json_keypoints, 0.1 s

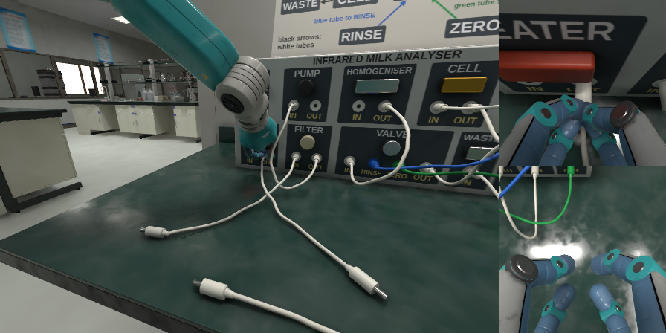R 448 -369 228, 57 0 -82, -57 -71 -40, 22, tips 0 -18 123, 18 0 123, 0 18 123, -18 0 123. L 651 158 62, 72 1 -69, 50 -69 52, 0, tips 0 2 121, 5 0 122, 0 -9 123, -9 0 123. Base. Head 19 19. Camera 166 30 197, 89 31 -32, 32 -95 0
{"right": {"points": [379.5, -368.8, 326.1, 460.4, -353.5, 236.3, 436.2, -383.5, 219.3], "thumb": [0.0, -17.8, 123.1], "index": [18.0, 0.0, 122.8], "middle": [0.0, 17.8, 123.0], "ring": [-17.9, 0.0, 123.1]}, "left": {"points": [564.5, 156.6, 144.7, 656.4, 151.0, 67.1, 646.3, 164.9, 56.8], "thumb": [0.0, 2.4, 120.8], "index": [4.8, 0.0, 122.3], "middle": [0.0, -8.9, 122.7], "ring": [-9.1, 0.0, 122.9]}, "base": [0.0, 0.0, 0.000], "head": [0.331, 0.331]}

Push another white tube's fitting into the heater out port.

{"right": {"points": [379.8, -368.6, 325.9, 460.9, -353.3, 236.2, 436.4, -383.6, 219.0], "index": [18.1, 0.0, 122.8], "middle": [0.0, 17.7, 123.0], "ring": [-17.6, 0.0, 123.0]}, "left": {"points": [564.3, 157.0, 145.4, 656.4, 151.8, 68.0, 646.4, 165.7, 57.7], "thumb": [0.0, 0.4, 115.8], "index": [-4.7, 0.0, 111.3], "middle": [0.0, 3.6, 111.2], "ring": [3.9, 0.0, 111.3]}}
